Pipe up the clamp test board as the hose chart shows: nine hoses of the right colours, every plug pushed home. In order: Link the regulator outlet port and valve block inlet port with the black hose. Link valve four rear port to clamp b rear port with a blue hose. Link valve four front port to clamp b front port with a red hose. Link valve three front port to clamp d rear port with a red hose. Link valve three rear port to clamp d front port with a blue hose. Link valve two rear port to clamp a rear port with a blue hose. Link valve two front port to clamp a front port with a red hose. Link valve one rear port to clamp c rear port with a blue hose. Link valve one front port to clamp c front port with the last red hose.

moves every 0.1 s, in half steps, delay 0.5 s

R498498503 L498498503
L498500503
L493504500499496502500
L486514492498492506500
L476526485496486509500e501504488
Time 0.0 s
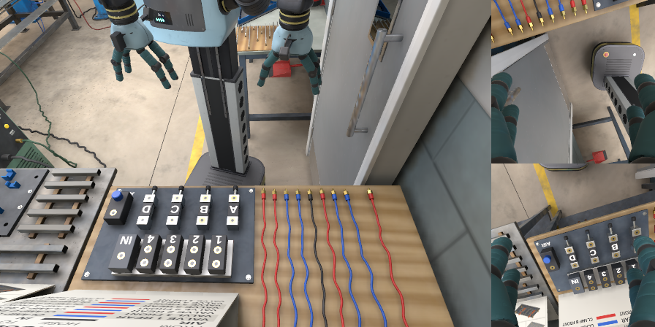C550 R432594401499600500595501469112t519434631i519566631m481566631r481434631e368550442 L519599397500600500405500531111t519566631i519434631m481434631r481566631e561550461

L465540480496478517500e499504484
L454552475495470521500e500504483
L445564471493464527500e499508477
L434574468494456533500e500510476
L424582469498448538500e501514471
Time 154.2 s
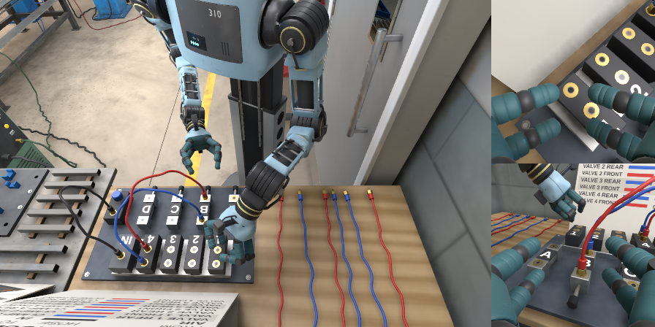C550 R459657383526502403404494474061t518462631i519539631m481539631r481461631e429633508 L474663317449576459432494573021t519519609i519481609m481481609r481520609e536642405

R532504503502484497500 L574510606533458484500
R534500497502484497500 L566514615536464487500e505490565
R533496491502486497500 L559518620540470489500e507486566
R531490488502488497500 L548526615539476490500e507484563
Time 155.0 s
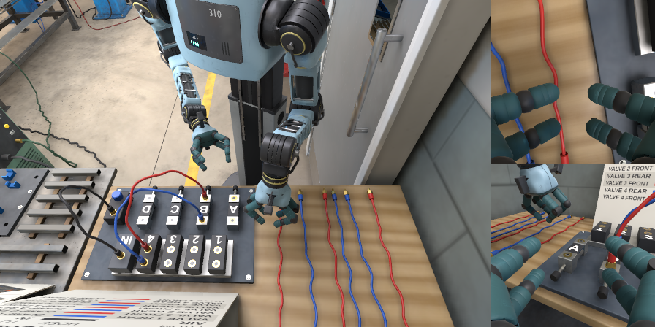C550 R466659389539503408408497460061t518462631i519539631m481539631r481462631e420633507 L505666339491596472403498524021t519519609i519481609m481481609r481520609e536641422

R503486500
hold
hold
R500500500
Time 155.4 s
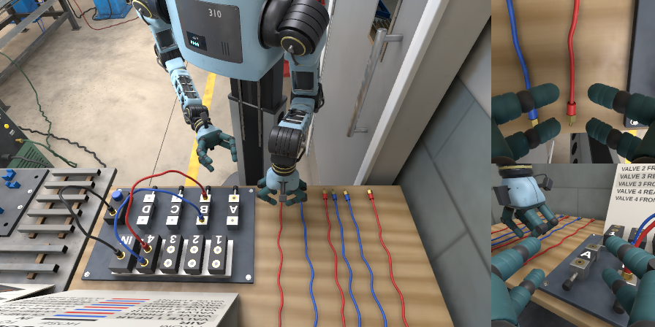C550 R472657387545504411411500455061t518462631i519539631m481539631r481462631e417635503 L514672360499600493400500509021t519519609i519481609m481481609r481520609e537638433

L500500500
hold
hold
R500500500 L500500500
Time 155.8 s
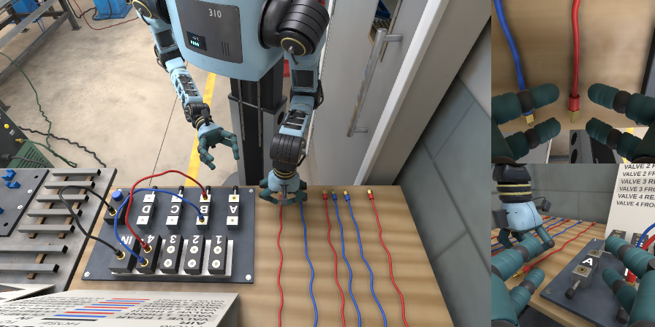C550 R473654386545503411411500455061t518462631i519539631m481539631r481462631e417635503 L515678364500600500400500508021t519519609i519481609m481481609r481520609e537637435

R501500498 L498500499
hold
hold
L500500500
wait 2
L499510502500502500500
L499522502500504500500
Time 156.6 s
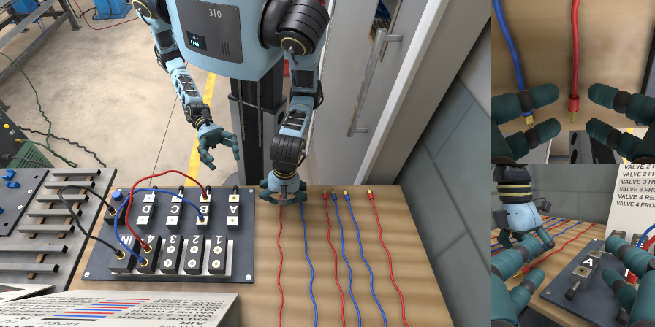C550 R474654386545503411411500455061t518462631i519539631m481539631r481462631e418635503 L515678363500600500400500508021t519519609i519481609m481481609r481520609e537637435

L499532502500506500500
L499536502500506500500
L499536502
L499534502
L499528502
L499522502
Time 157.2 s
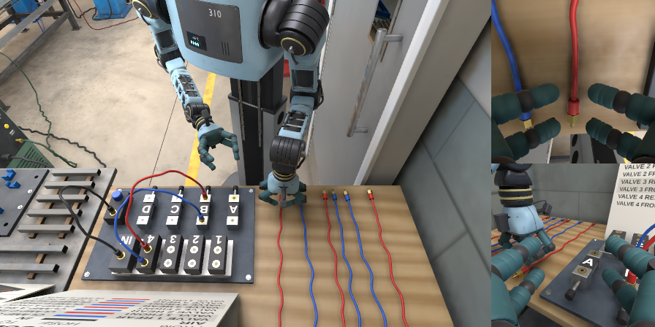C550 R474654386545503411411500455061t518462631i519539631m481539631r481462631e418635503 L515680363500600500400500510021t519519609i519481609m481481609r481520609e537637435

hold
L502510501500502500500
L502510501i500499501
Lm500499501
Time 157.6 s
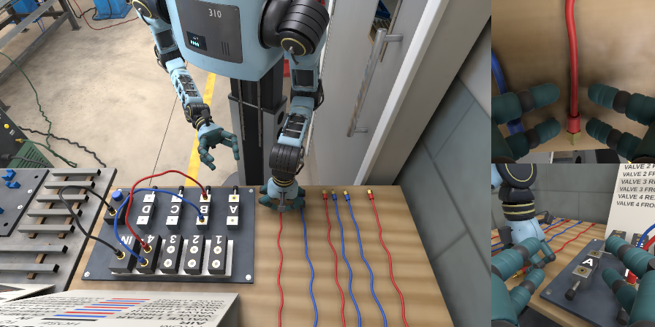C550 R474654386545503411411500455061t518462631i519539631m481539631r481462631e418635503 L515686364500600500401500512021t519519609i519481609m481481609r481520609e538637436

Lt500501501
Lm500499502
Lt500496501i500504501m500504501r500496501
hold
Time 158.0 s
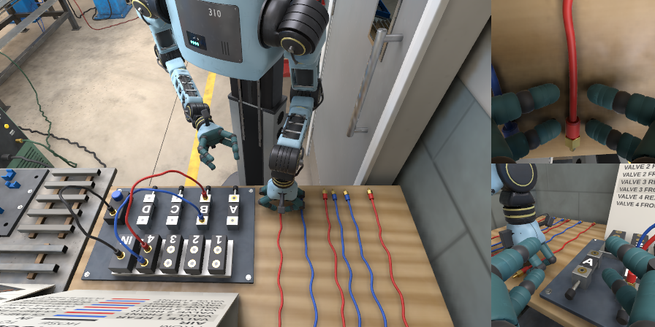C550 R473654386545503411411500455061t518462631i519539631m481539631r481462631e418635503 L515687364500600500401500513020t519519608i519482608m481482608r481519608e538637436

Lt500496501i500504501m500504501r500496501
Lt500496501i500504501m500504501r500496501
Lt500496501i500504501m500504501r500496501
Lt500496501i500504501m500504501r500496501
Lt500496501i500504501m500498501r500501501
Lt500496501i500504501m500498501
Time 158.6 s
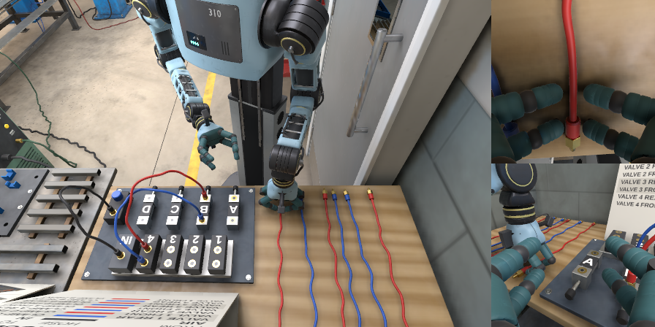C550 R473654386545503411411500455061t518462631i519539631m481539631r481462631e418635503 L515687364500600500401500513015t519516608i519484608m481484608r481516608e538637436

Lt500496501i500504501
Lt500499501i500500501m500500501r500500501
Lt500497498i500505497m500505498r500495498
Lt500494495i500509493m500510494r500490494
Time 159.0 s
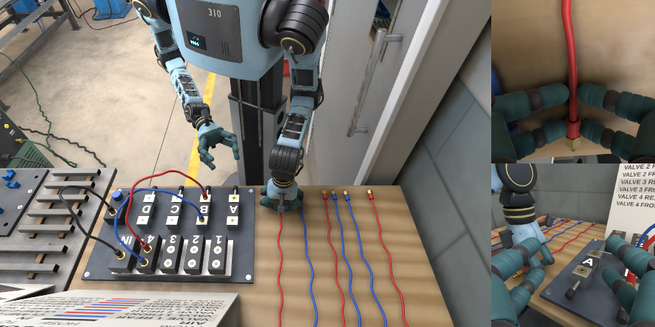C550 R473654386545503411411500455061t518462631i519539631m481539631r481462631e418635503 L515687364500600500401500513004t519510609i519490608m481487608r481513608e538637436

R501500498 Lt500492493i500513490m500513491r500487491
Lt500492494i500512491m500511492
Lr500489493
Lt500493495
hold
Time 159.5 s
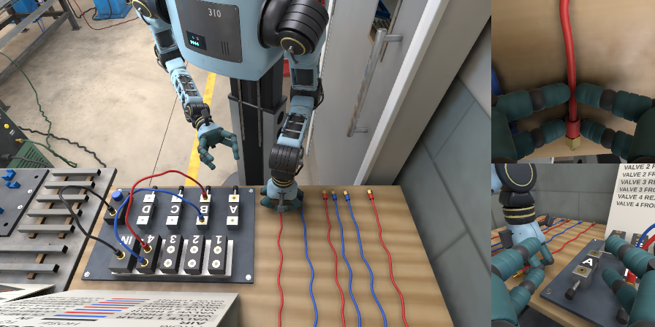C550 R473654386545503411411500455061t518462631i519539631m481539631r481462631e418635503 L515687364500600499401500513002t519509609i519490609m481487608r481513608e538637436

hold
Li500511492
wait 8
L502488494
L502468484500500500500e505506482
L499444463494500501500e502514462
L499430443492502501500e500518444
L501420420484504501500
L505412403479508502500
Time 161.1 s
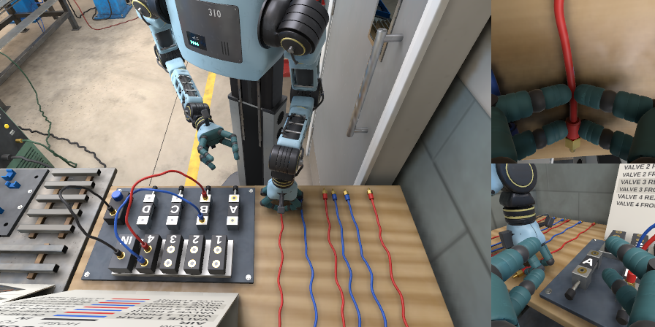C550 R473654386545503411411500455061t518462631i519539631m481539631r481462631e418635503 L515688364500600500401500513001t519508608i519491607m481489607r481512607e538637436

L509406394472512505500
L515402393467514506500
L519398401463518508500
L521394407459520510500
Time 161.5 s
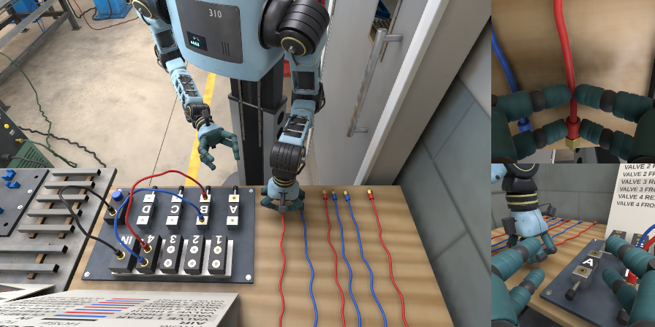C550 R474654386545503411411500455061t518462631i519539631m481539631r481462631e418636503 L515682360499600499401499513001t519508608i519491607m481489607r481512608e538639431

L524388417458524512500e522496442
L524386424456526510500r500489492e524494446
L527384434455528512500e523492450
L526384442455530512500e518490454
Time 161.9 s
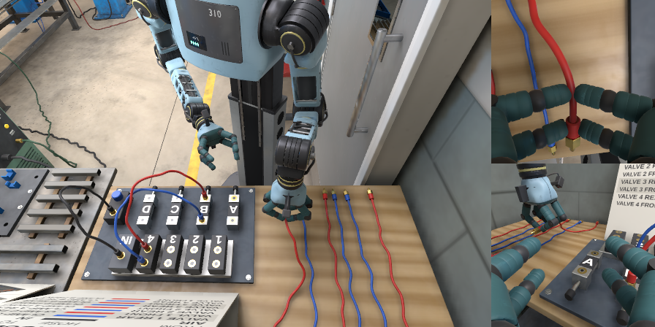C550 R474654386545503411411500455061t518462631i519539631m481539631r481462631e418635503 L516665341496599484402499519001t519508608i519491607m481489607r481512608e538641417

L525384454458532512500e532484459
L523388465459532510500e547478465
L520398475463530508500e562474475
L516408484467528506500e554476479
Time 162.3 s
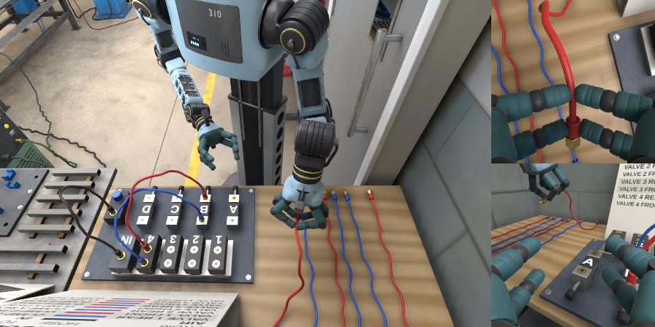C550 R474654386545503411411500455061t518462631i519539631m481539631r481462631e418635503 L520646325486591462405499532001t519508608i519491607m481489607r481512608e541641406

L510420493472528505500e535480481
L507426497473526503500e519486479
L504430501475526504500e524484483
L505430503476526503500e532480486
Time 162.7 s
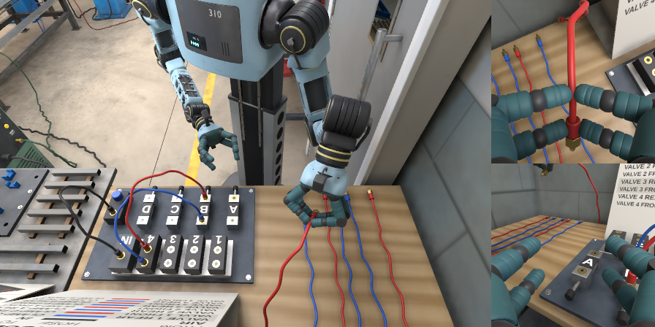C550 R474654386545503411411500455061t518462631i519539631m481539631r481462631e418635503 L523626316472578445413503549000t519508608i519491607m481489607r481512608e546639398

L503430507474526502500e530480485
L501428513474528502500
L496424519473532500500
L490420525471536499500i500510493e519478477
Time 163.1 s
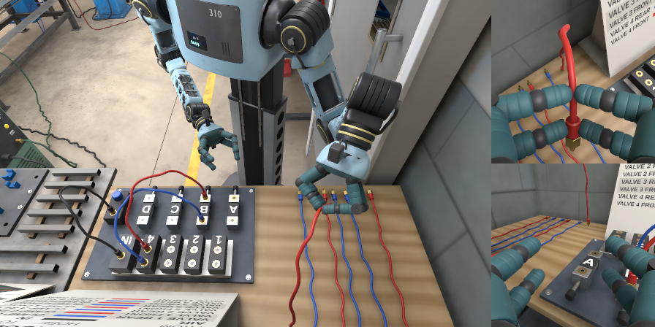C550 R474654386545503411411500455061t518462631i519539631m481539631r481462631e418635503 L526612313461568438421510560000t519508608i519492607m481489607r481512608e553635393

L484418533467540499500e527474482
L477418540467544499500e525474478
L472424546468546497500
L464432551468546497500
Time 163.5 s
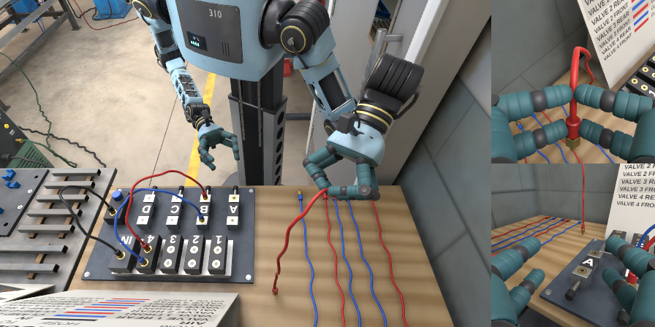C550 R474654386545503411411500455061t518462631i519539631m481539631r481462631e418636503 L526599314449557435432520571000t519508608i519492607m481489607r481512608e558631390

L459442554471546496500
L452450557472546498500
L450458557472546498500
L445466557474546499500
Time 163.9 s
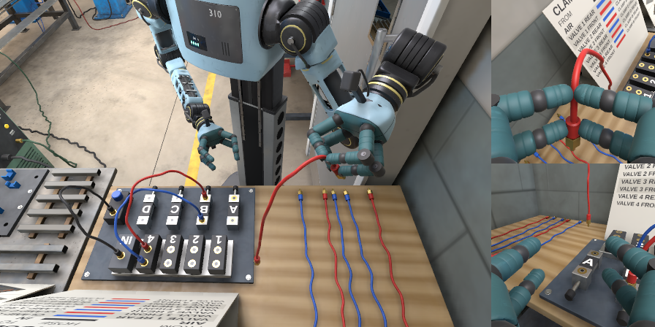C550 R474654386545503411411500455061t518462631i519539631m481539631r481462631e418635503 L524585318436546439449534579000t519508608i519492607m481489607r481512608e562627386

L444474556478546499500
L442482554480544501500
L444488551483540500500
L448492546484536501500
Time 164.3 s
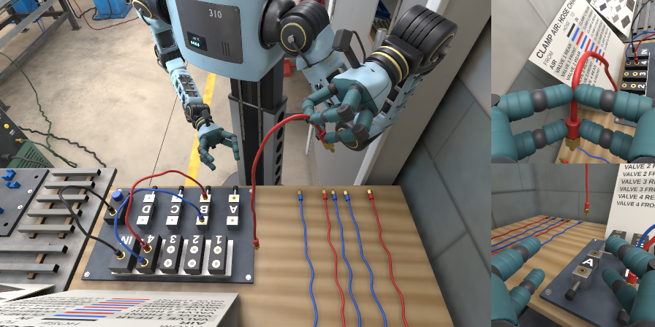C550 R474654386545503411411500455061t518462631i519539631m481539631r481462631e418635503 L517574327422538451472549582000t519508608i519492607m481489607r481512608e562624381

L451494541487532501500
L455498539489530502500
L459500534490526503500
L465500529493524503500
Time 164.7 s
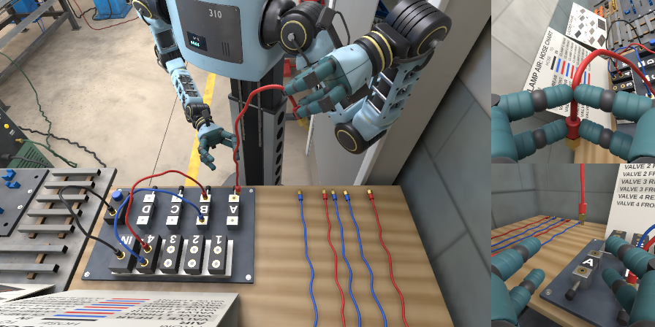C550 R474654386545503411411500455061t518462631i519539631m481539631r481462631e418636503 L508569337412534468494561579000t519508608i519492607m481489607r481512608e561623377

L467500526493520503500
L471500524493518503500
L480500518496512502500
L489500512499508502500
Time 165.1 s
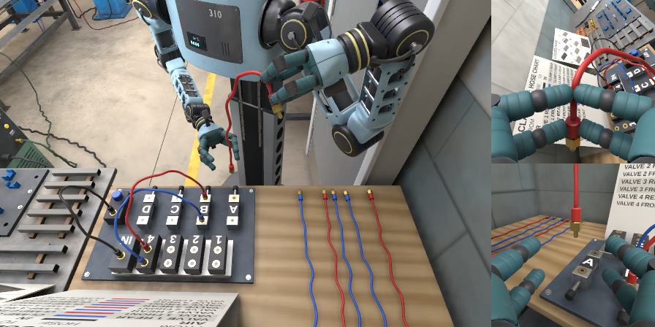C550 R474654386545503411411500455061t518462631i519539631m481539631r481462631e418636503 L499568344407531483509567573000t519508608i519492607m481489607r481512608e559623376

hold
hold
hold
hold
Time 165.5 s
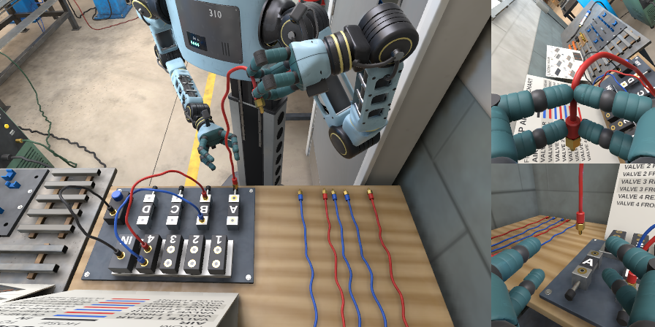C550 R474654386545503411411500455061t518462631i519539631m481539631r481462631e418636503 L494568348405530492516570569000t519508608i519492607m481489607r481512608e557624375

hold
L498498503
hold
L497498505
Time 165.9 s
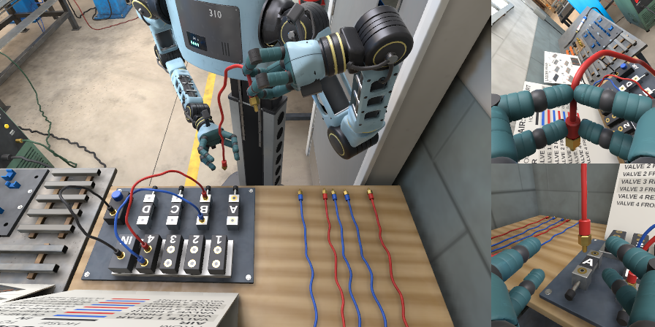C550 R474654386545503411411500455061t518462631i519539631m481539631r481462631e418636503 L492568350404529497519571568000t519508608i519493607m481489607r481512608e556625375

hold
hold
hold
hold
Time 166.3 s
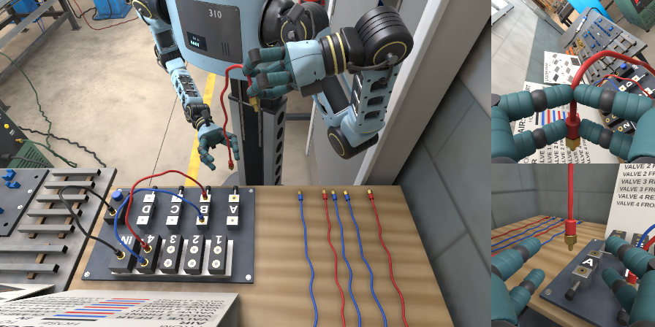C550 R474654386545503411411500455061t518462631i519539631m481539631r481462631e418636503 L492568350404529497519571568000t519508608i519493607m481489607r481512608e556625375

hold
hold
hold
hold
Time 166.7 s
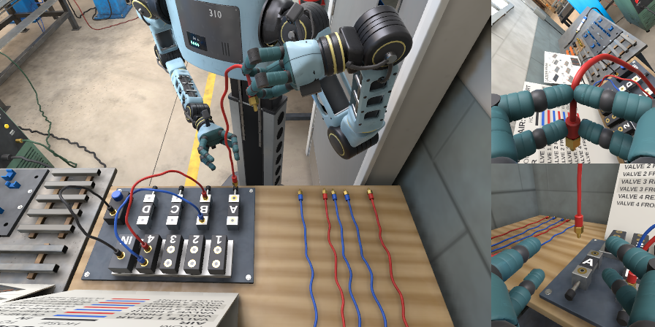C550 R474654386545503411411500455061t518462631i519539631m481539631r481462631e418636503 L492568350404529497519571568000t519508608i519493607m481489607r481512608e556625375

hold
hold
hold
hold
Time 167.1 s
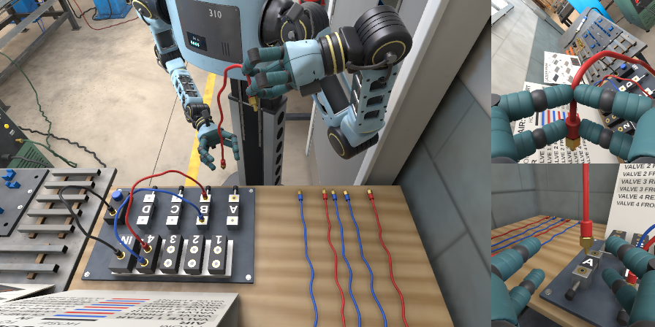C550 R474654386545503411411500455061t518462631i519539631m481539631r481462631e418636503 L492568350404529497519571568000t519508608i519493607m481489607r481512608e556625375

hold
hold
hold
hold
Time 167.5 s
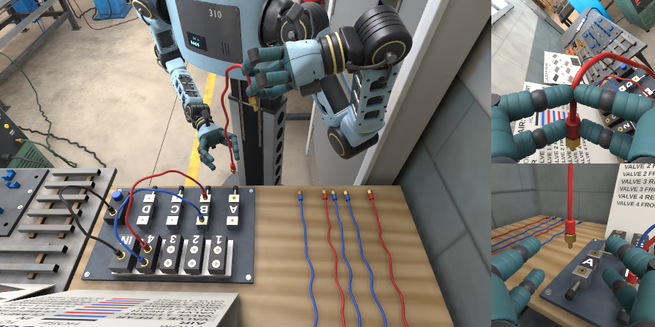C550 R474654386545503411411500455061t518462631i519539631m481539631r481462631e418636503 L492568350404529497519571568000t519508608i519493607m481489607r481512608e556625375

hold
hold
hold
hold
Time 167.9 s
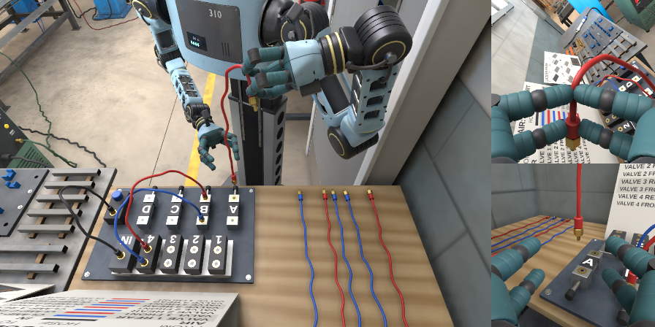C550 R474654386545503411411500455061t518462631i519539631m481539631r481462631e418636503 L492568350404529497519571568000t519508608i519493607m481489607r481512608e556625375

hold
hold
hold
hold
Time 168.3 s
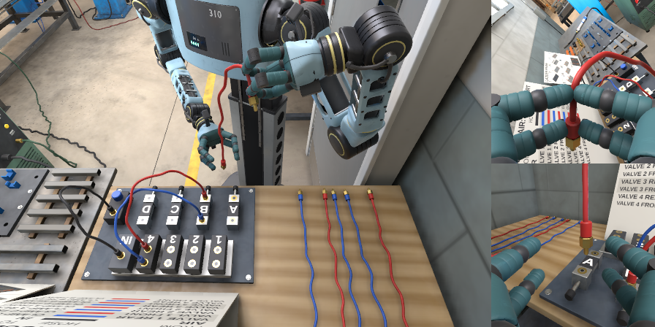C550 R474654386545503411411500455061t518462631i519539631m481539631r481462631e418636503 L492568350404529497519571568000t519508608i519493607m481489607r481512608e556625375

hold
hold
hold
hold
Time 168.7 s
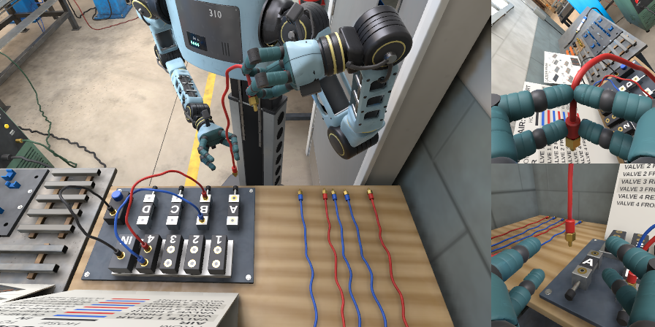C550 R474654386545503411411500455061t518462631i519539631m481539631r481462631e418636503 L492568350404529497519571568000t519508608i519493607m481489607r481512608e556625375

hold
hold
hold
hold
